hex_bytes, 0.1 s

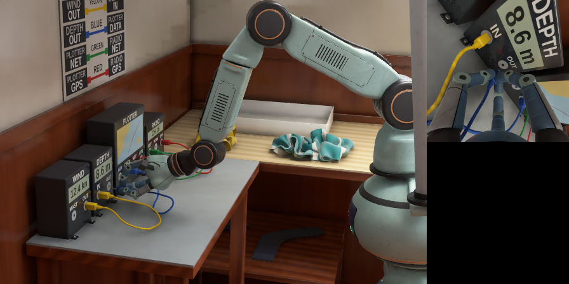R -220 612 1632, -86 45 23, 0 -45 89, 5, tips 0 -14 144, 4 2 141, -11 8 145. Base. Camera 1487, 1 29 96, 100 -2 0

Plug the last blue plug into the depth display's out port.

81480680A802813815FFF800800800800800800800800800800800800
